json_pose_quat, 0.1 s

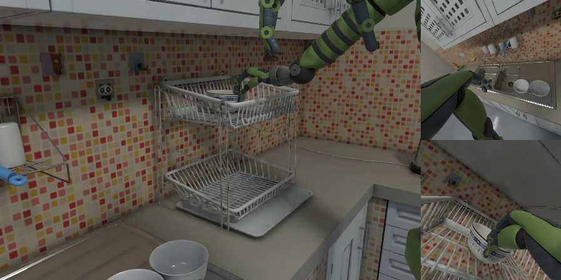R 411 -787 393, 41 -51 -75, 45 -60 66, 0, tips 16 37 146, 22 51 144, 6 50 144. L 433 -85 558, 0 0 -100, -100 0 0, 118, tips 15 27 141, 23 -110 144, 6 -110 144. Camera 628 355 548, -9 -96 -25, -99 10 -1
{"right": {"position": [0.411, -0.787, 0.393], "rotation": [0.330, 0.887, 0.300, 0.120], "gripper": 0.000, "thumb": [0.016, 0.037, 0.146], "index": [0.022, 0.051, 0.144], "middle": [0.006, 0.050, 0.144]}, "left": {"position": [0.433, -0.085, 0.558], "rotation": [0.000, -0.707, 0.707, 0.001], "gripper": 0.118, "thumb": [0.015, 0.027, 0.141], "index": [0.023, -0.110, 0.144], "middle": [0.006, -0.110, 0.144]}}

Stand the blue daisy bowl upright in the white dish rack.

{"right": {"position": [0.411, -0.787, 0.390], "rotation": [0.332, 0.886, 0.301, 0.118], "thumb": [0.022, 0.068, 0.140], "index": [0.019, 0.034, 0.136], "middle": [0.005, 0.038, 0.136]}, "left": {"rotation": [0.000, -0.707, 0.707, 0.000]}}
